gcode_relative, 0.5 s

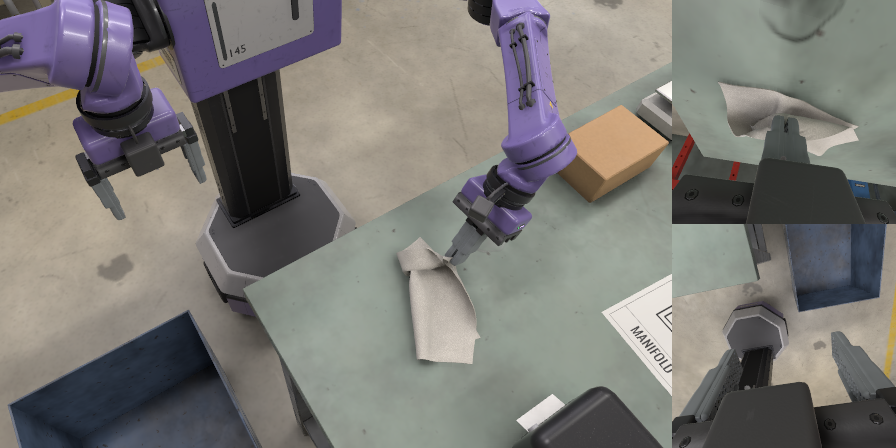R 443 -300 1153, 0 0 -100, 0 -100 0, 94. L 641 56 955, 4 -46 -89, 100 7 0, 2. Camera 882 -317 1665, -46 29 -84, 53 85 0

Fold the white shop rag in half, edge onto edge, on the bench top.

T2 G91 G1 X-14.3 Y-3.6 Z-1.4 A-5.7 B-0.7 C6.3 S2.1
